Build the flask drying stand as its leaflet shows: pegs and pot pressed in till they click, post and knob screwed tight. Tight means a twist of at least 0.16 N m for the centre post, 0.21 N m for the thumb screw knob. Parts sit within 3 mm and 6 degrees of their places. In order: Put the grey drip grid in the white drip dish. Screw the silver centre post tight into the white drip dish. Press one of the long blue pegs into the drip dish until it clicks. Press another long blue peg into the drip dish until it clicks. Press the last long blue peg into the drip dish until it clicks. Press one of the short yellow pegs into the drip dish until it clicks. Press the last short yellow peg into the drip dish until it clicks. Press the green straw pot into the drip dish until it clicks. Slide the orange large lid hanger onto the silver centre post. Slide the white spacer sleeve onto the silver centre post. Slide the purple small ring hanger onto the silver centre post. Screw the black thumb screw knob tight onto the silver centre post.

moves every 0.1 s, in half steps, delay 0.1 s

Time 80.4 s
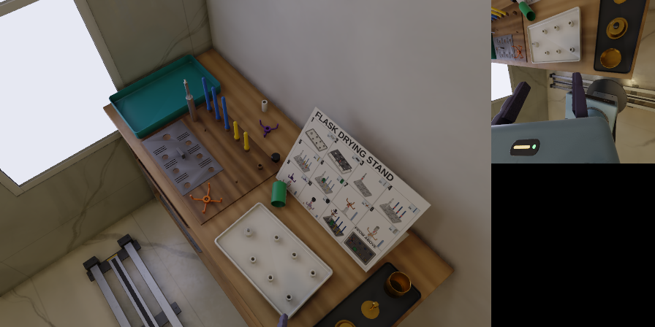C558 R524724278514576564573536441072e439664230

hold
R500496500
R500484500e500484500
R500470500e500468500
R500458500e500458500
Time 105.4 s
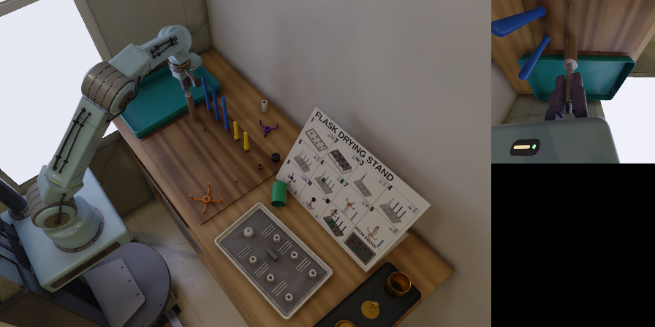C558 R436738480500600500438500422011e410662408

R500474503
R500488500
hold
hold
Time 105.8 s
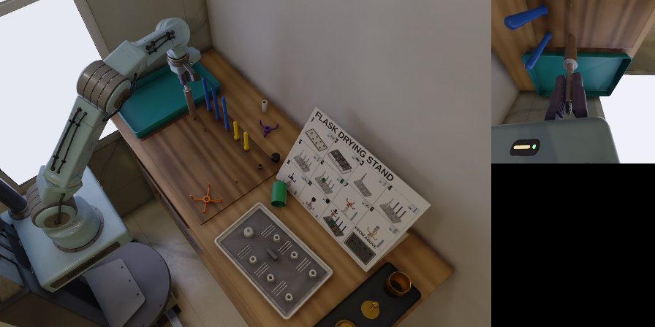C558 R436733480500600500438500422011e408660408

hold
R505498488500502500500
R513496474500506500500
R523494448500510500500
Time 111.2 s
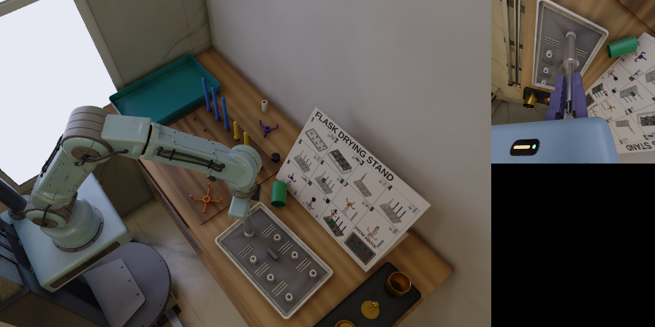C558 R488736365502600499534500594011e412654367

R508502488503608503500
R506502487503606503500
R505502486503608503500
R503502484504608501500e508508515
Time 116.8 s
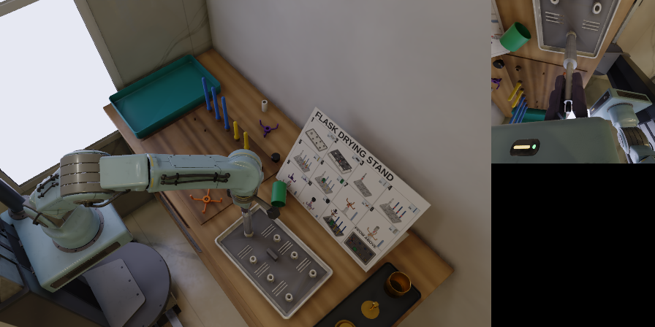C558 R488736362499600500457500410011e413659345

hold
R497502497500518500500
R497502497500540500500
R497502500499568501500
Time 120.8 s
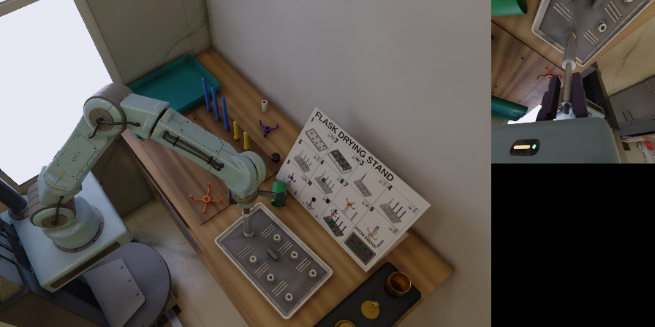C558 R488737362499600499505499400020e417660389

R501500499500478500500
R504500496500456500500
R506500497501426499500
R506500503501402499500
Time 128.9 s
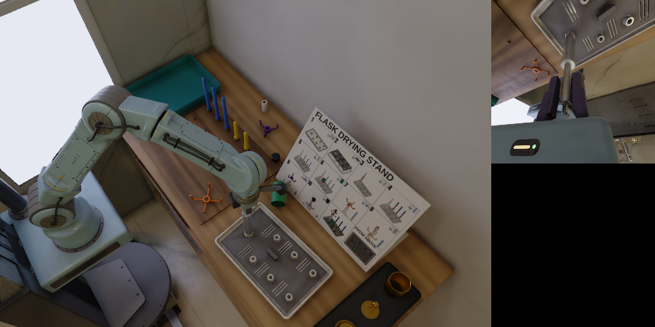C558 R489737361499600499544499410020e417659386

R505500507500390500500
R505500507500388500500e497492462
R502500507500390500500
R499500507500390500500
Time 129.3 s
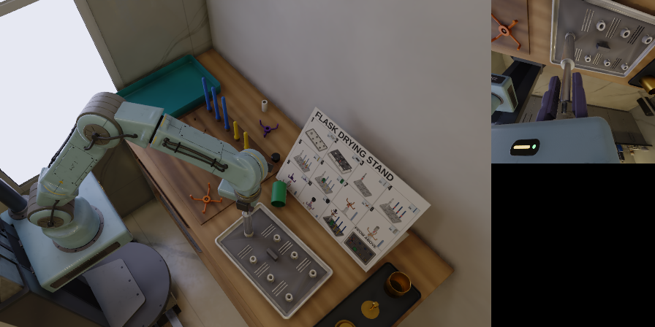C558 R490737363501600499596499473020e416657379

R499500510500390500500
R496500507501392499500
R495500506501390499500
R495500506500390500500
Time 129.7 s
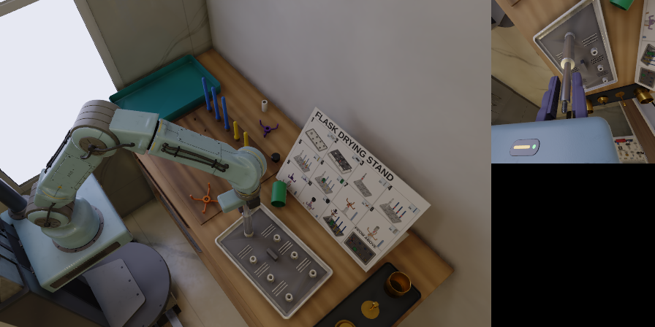C558 R490737365501600500579499561020e414655371

R493500505500390500500
R492500503500390500500
R492500500501390499500
R492500500501390499500
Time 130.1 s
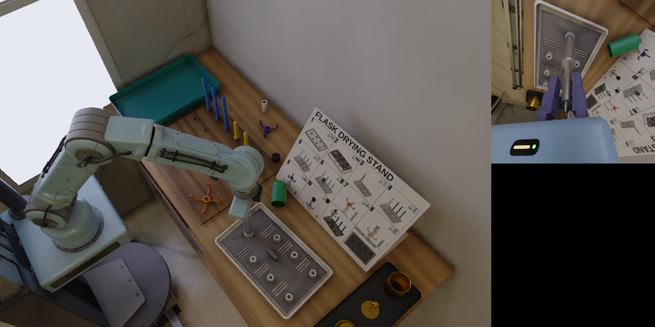C558 R488737366501600500508500600020e413655365

R491500498500390500500
R493498496500390500500
R494500495501392499500e497502462
R495500493501392499500
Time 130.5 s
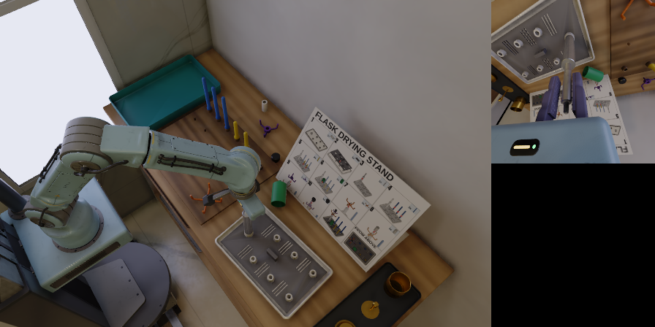C558 R487737365500600501440500580020e412654360

R497500492501394499500
R498500493501394499500
R498500493500396500500
R500500492500396500500
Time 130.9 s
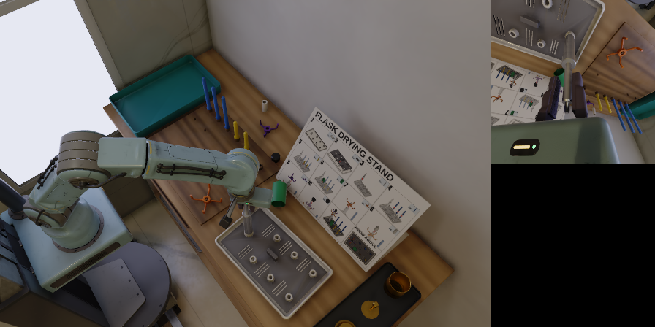C558 R486737363500600501400500502020e412656352

R502500491501394499500
R504500493501392499500
R505500494501398499500
R506500500500420500500
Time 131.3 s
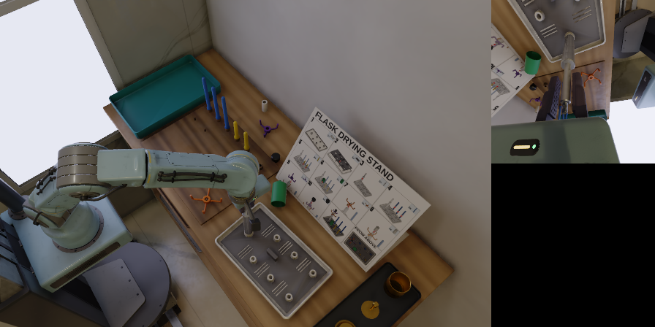C558 R486737362500600500423500437020e412657347

R504500501500446500480
R504502504500474500500
R503500500501492501500
hold
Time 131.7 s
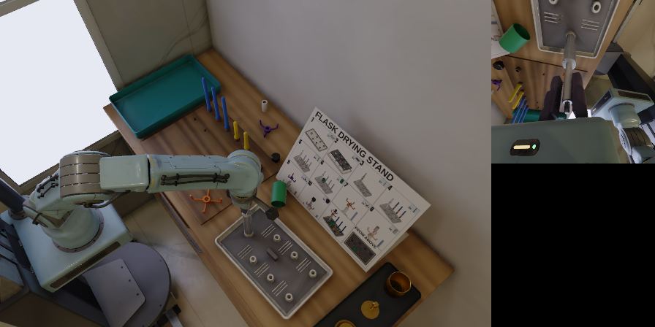C558 R488737362499600500456499410012e413659344

hold
hold
R499500499500506500500
R499500499500524500500
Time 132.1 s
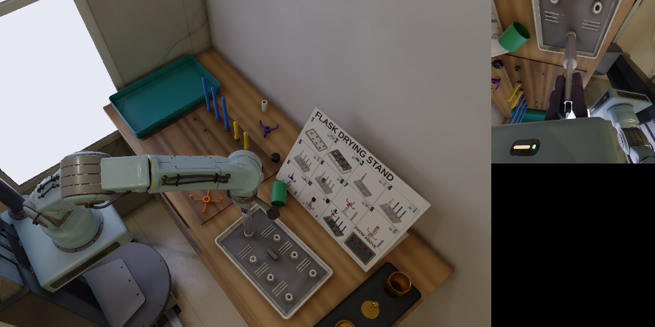C558 R488737362499600500457500410011e414659345

R497500500500548500500
R497500500500576500500e496494513
R497500503499596501500
R497500503499604501500
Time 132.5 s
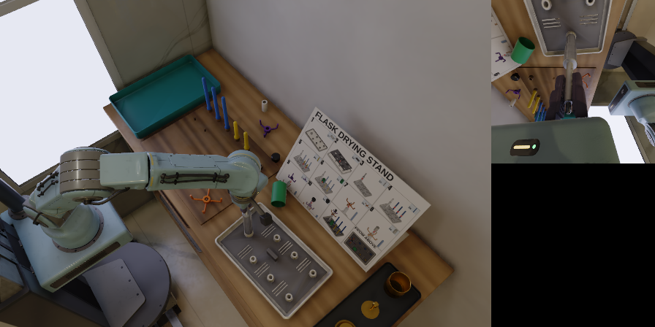C558 R487737363499600501430500429011e413658346

R499500504499606501500
R500500503499606501500
R500500503500606503500
R502500504500606503500
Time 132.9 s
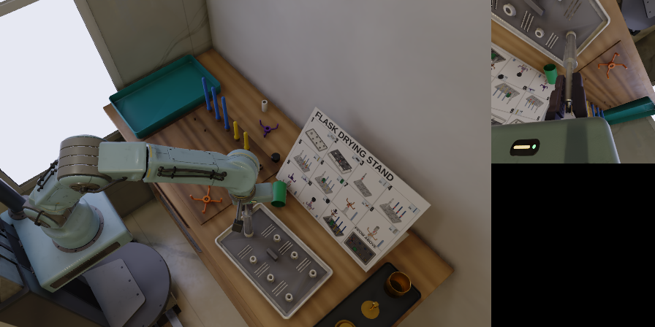C558 R487737363501600501400501500011e412656352

R503500503500610503500
R504500504500610503500e505500524
R506500503500610503500
R506500500502610504500
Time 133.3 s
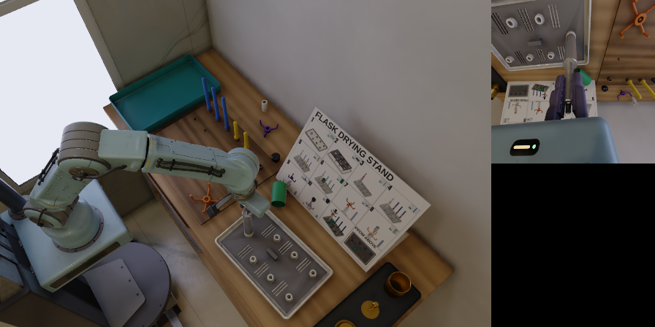C558 R487737365502600501439501579011e412654360

R506500500502612504500
R507502498502610504500
R507502498502610504500
R507502495502610504500
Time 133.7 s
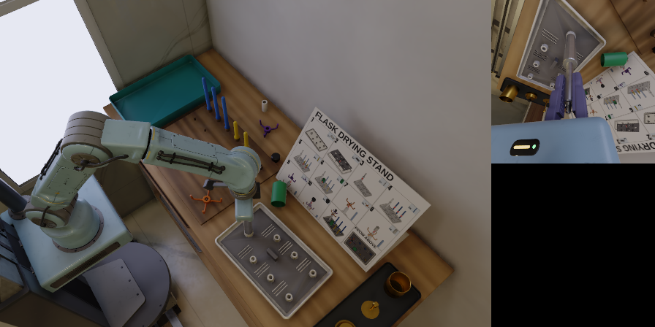C558 R488737365502600499508500600011e412654365

R505502494503612503500
R505502494503612503500
R504502493503610503500
R504502493503610503500e508506518
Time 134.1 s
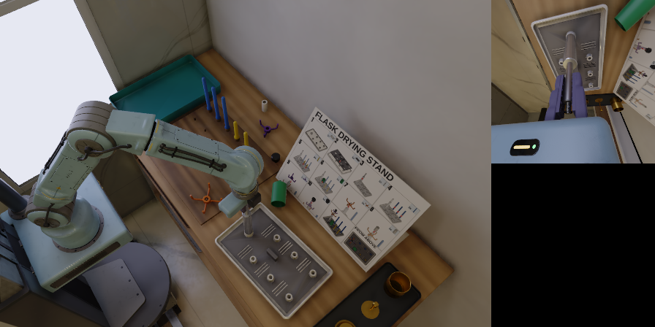C558 R489737364502600498579500561011e413655372

R501502493504610501500
R501502493503612500500
R501502493503610500500
R498502493503608500500
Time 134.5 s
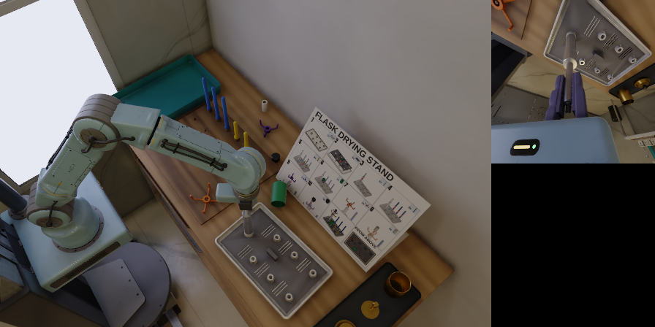C558 R489737363500600498598499482011e415656378

R497502494503610500500
R497502494501610499500
R496502496500608500500
R497502497500588500500
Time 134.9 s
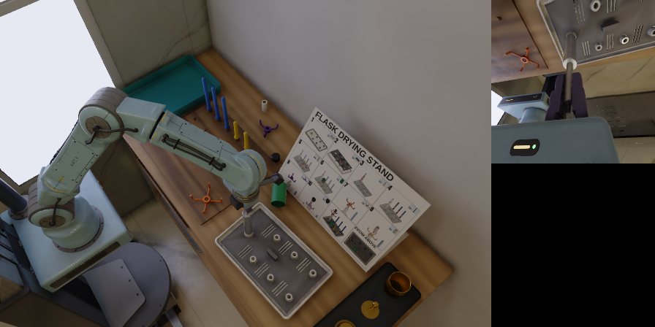C558 R489737362499600499553499415011e416658385

R499502499500562500500
R499502499500536500500
hold
hold
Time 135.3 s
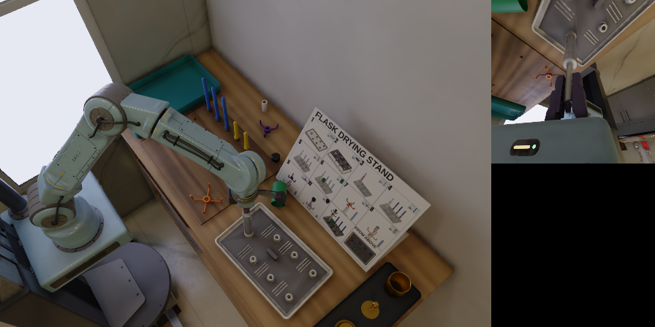C558 R488737362499600499506499400011e417660390

R500502500500500500514
R500502500500500500509
hold
hold
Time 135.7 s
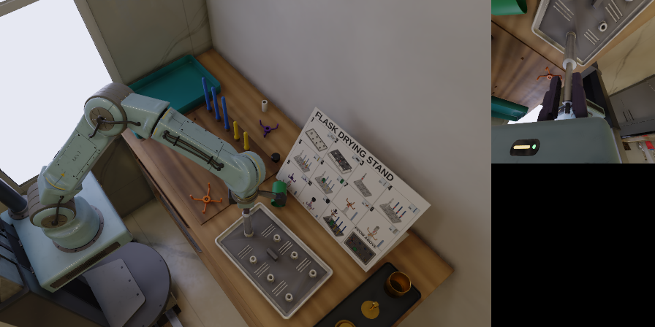C558 R488737362499600499505499400022e417660390

R500500500500498500500
R501500499500482500500
R503498494501458499500
R504498496501428499500
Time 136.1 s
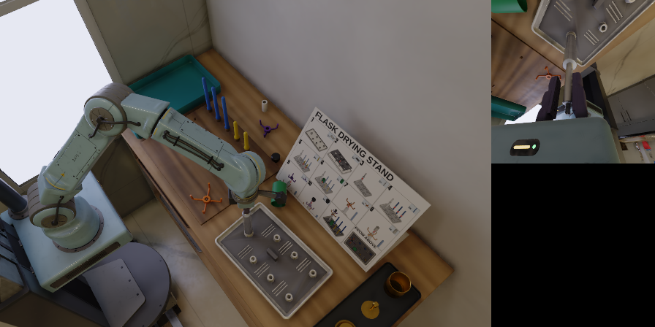C558 R488737362499600499515499401020e417660388

R506500500500402500500e497490462
R509500505500390500500
R506500505501386499500
R503498508501386499500
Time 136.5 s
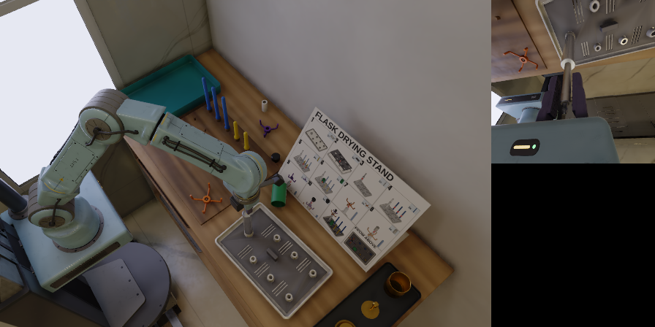C558 R490737362500600499570500429020e416658382

R503498508500386500500
R503500508500384500500
R499502507500386500500
R496500507501384499500
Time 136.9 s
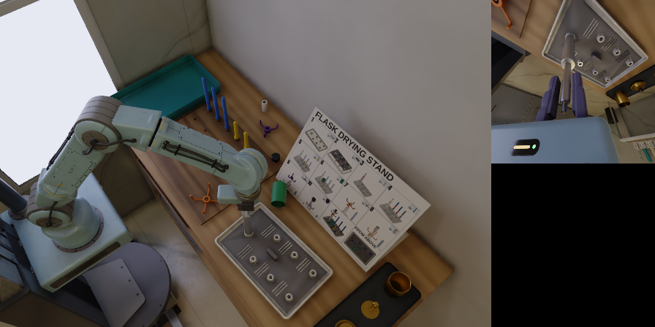C558 R490737364501600499598500519020e415656374

R495500509501386499500
R495500506500386500500
R493500505500390500500
R492500503501390499500
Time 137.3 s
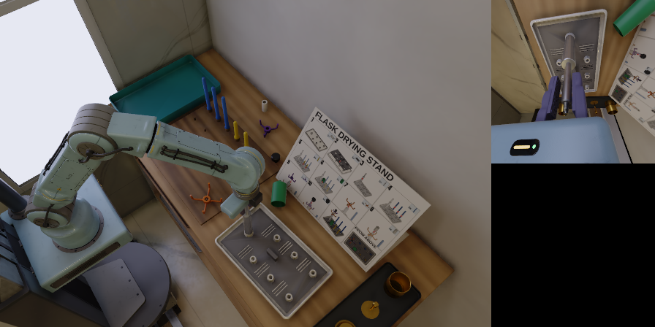C558 R489737365501600500550500587020e414655368

R492500500501390499500
R492500500501390499500e494498465
R493500499501390499500
R493498496500390497500
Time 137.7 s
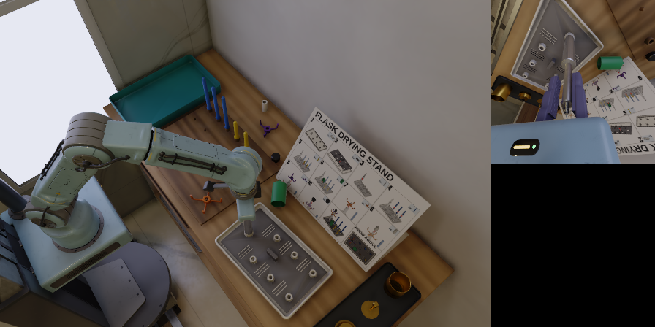C558 R488738366501600501480499598020e413655363

R493500496499392499500
R494500495500392500500
R497500492503392500500
R498500490501392499500
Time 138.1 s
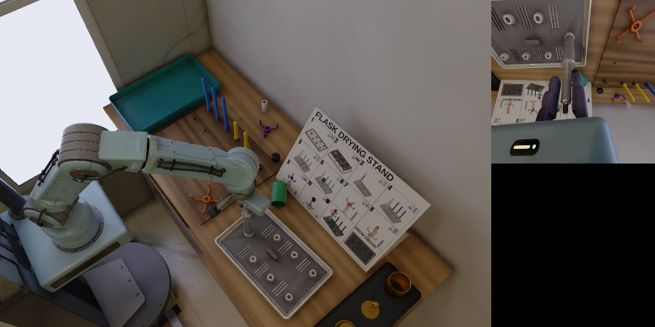C558 R486737365500600501414500552020e412655357

R498500490501392499500
R500500494500398500500
R504500496500420500500e506510473
R506500500500448500480
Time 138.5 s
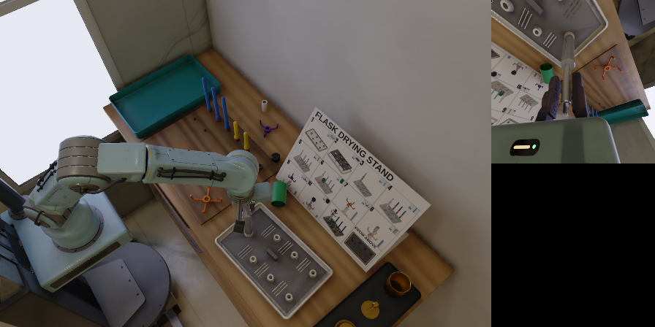C558 R486737363499600501403499475020e412656350

R504500498501474499500
hold
R500500500
hold
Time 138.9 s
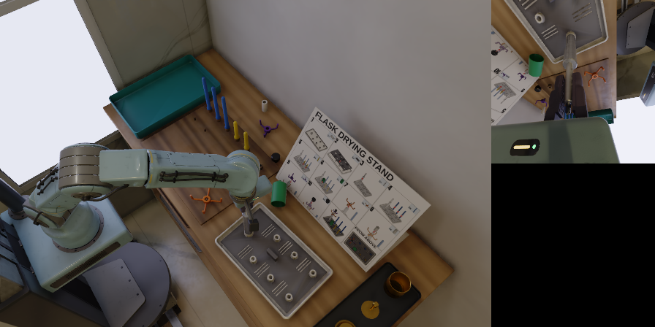C558 R487737363500600501413500451011e413657348

hold
R500500500499506501500
R499500501499524501500
R499500501499546501500
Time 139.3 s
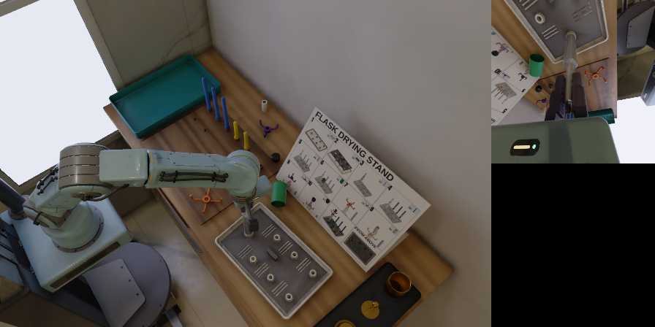C558 R487737363500600501411500455011e413657348

R497500503499574501500
R499500504499592501500
R500500506500602503500
R502500504500602503500
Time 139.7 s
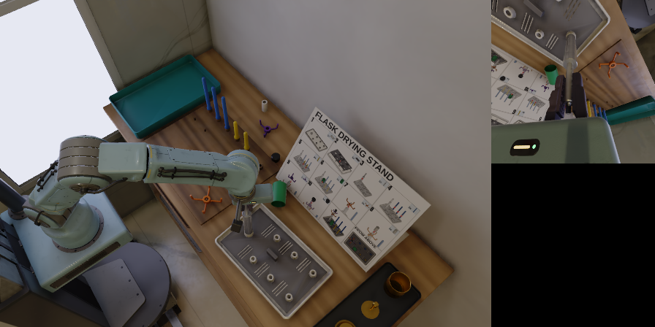C558 R487737363501600501400501502011e412656352

R503500506500602503500
R504500504500604503500
R504500504500604503500
R506500503502602504500
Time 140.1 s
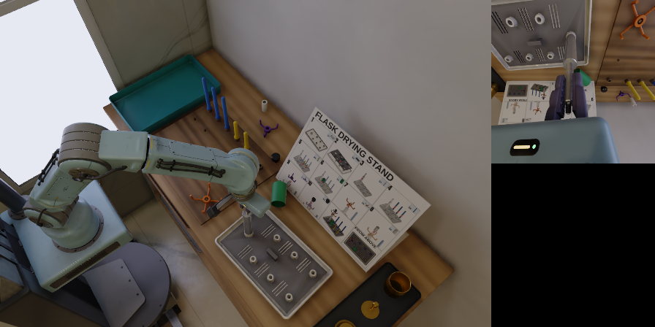C558 R487737364502600501430501572011e412654359

R507500501502602504500e507504519
R506500500502600504500
R507500498502602504500
R507500498502604504500
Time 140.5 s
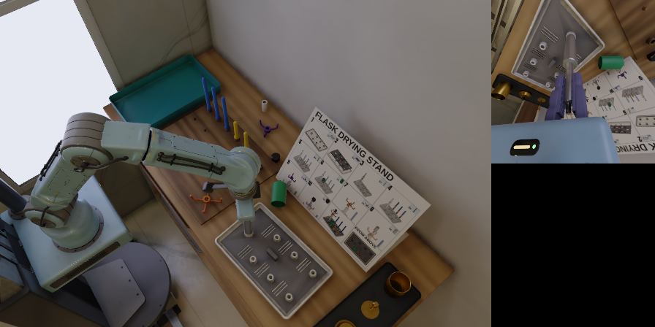C558 R488737365502600499509500600011e413654366

R506502497503602503500
R505502494503602503500
R505502494503602503500
R504502493503598503500
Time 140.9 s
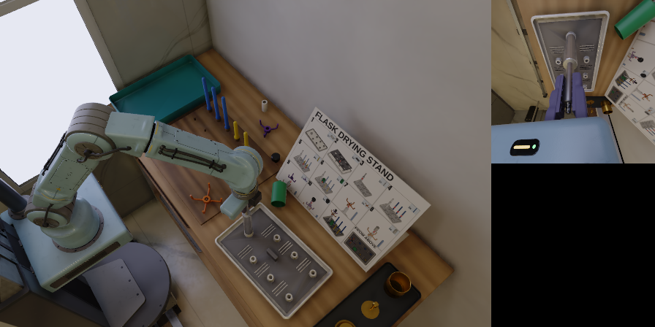C558 R489737365502600498569500572011e413655371

R503502494503590503500
R503502494503582500500
R501502493503572500500
R500502494500560500500e502504507
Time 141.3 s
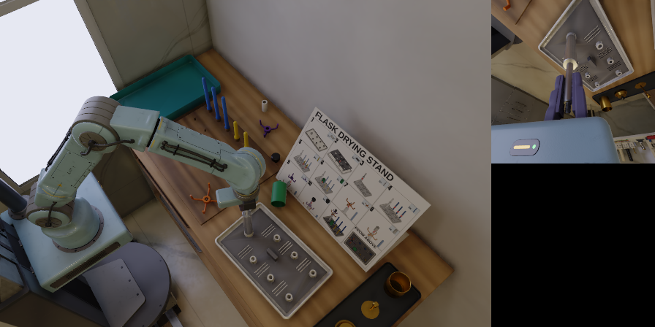C558 R490737364501600499600499506011e415656377

R500502497500548500500
R500502497500538500500
R501502499500524500500
R500502500500514500500
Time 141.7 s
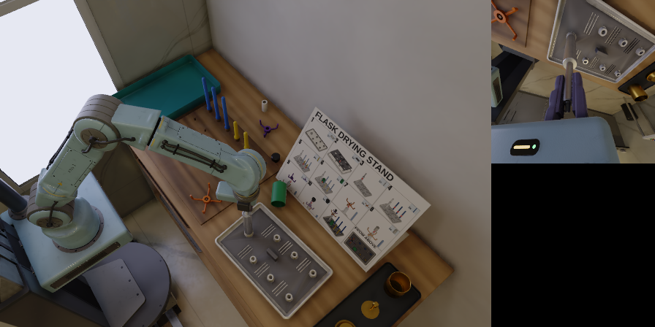C558 R489737363500600499597499476011e415657378

R500502500500508500500
hold
hold
R500502500500502500525
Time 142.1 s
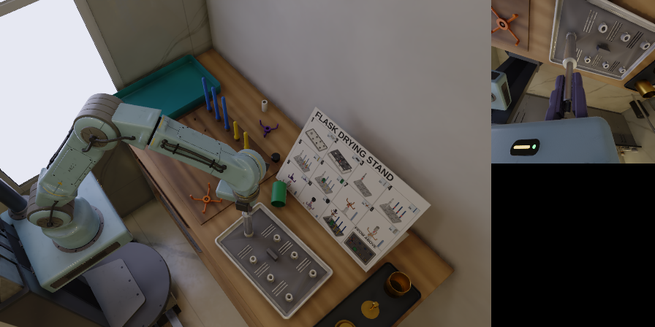C558 R489737363500600499595499470011e415657378

hold
hold
R500500500
hold
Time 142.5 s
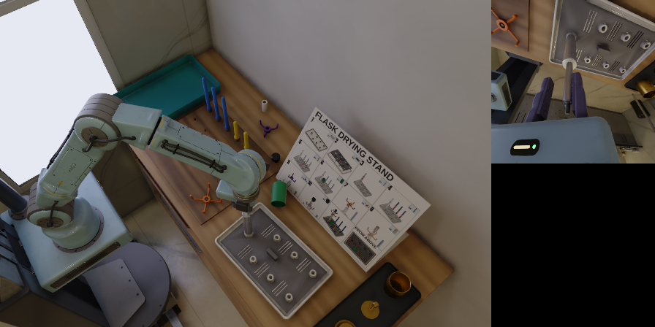C558 R489738363501600499595499469036e415657378

hold
R500500500503500500500
R501500501508500497500
R504502501517500493500
R506502503529500491500
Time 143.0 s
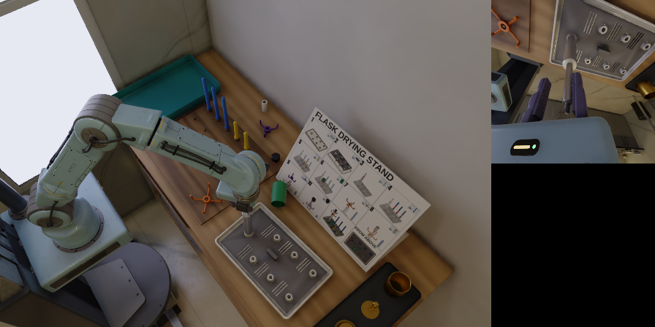C558 R490738363501600502595499469036e415657377

R507502501540500488500
R507502501546500485500
R509500502549500485500
R509502502549498485500
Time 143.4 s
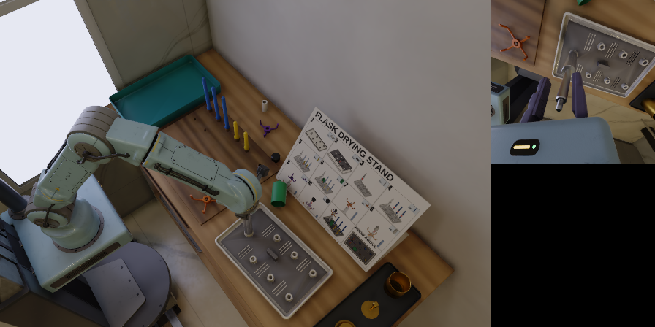C558 R491738363510595528595499469036e414656367

R507506501543498485500
R504518501526500492500
R501530501
R500530500
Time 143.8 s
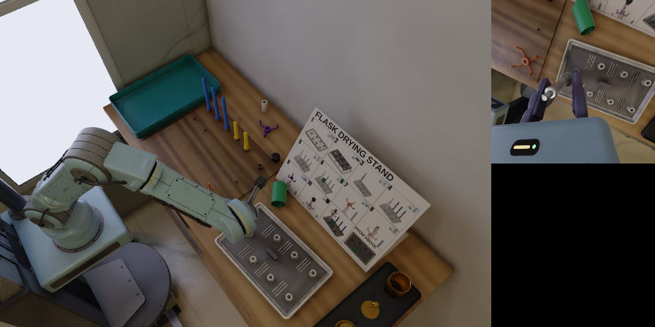C558 R492740364518582554595500469036e415658356

R500520500
hold
R500504500
hold
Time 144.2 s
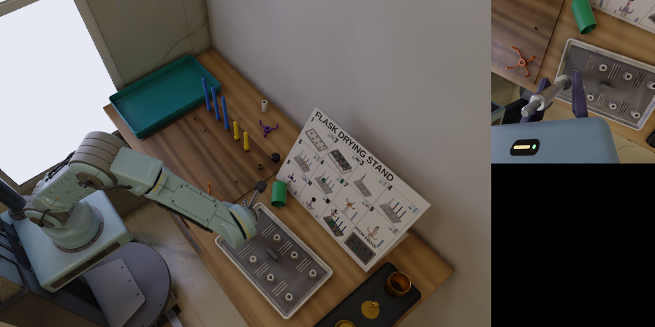C558 R492745364518582554595500469036e417660355

hold
hold
R500506500
R500512500
R499520501
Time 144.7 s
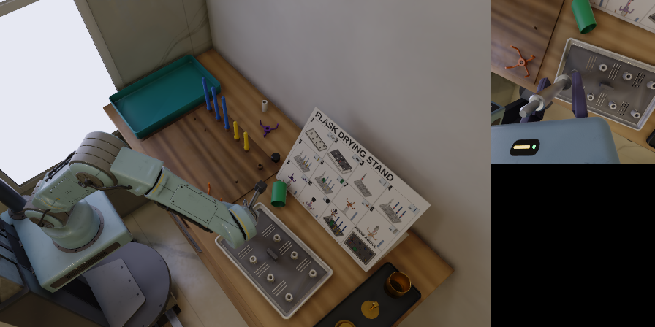C558 R492746364518582554595500469036e418660355

R499522501
R499522501
R497520500
R496516502
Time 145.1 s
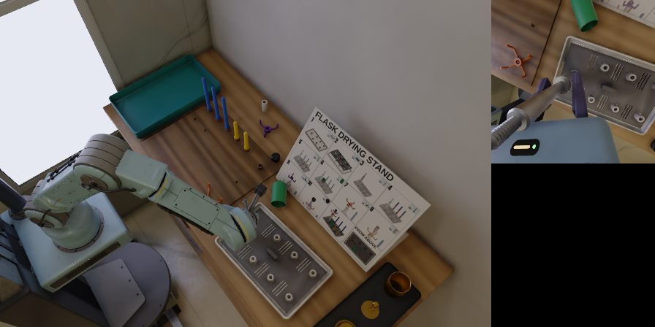C558 R492750364518582554595500469036e419661355

R496512502
hold
hold
R500500500500500500464
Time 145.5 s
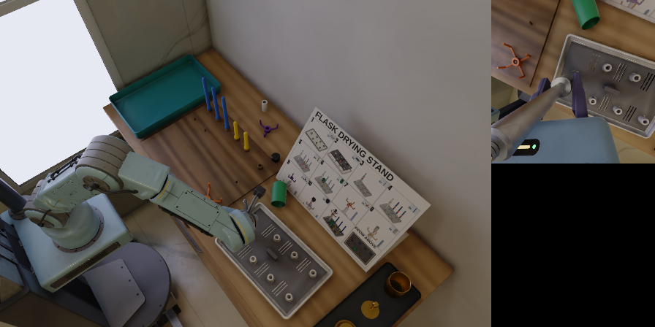C558 R491752364518582554595500469036e420662354

hold
hold
hold
hold
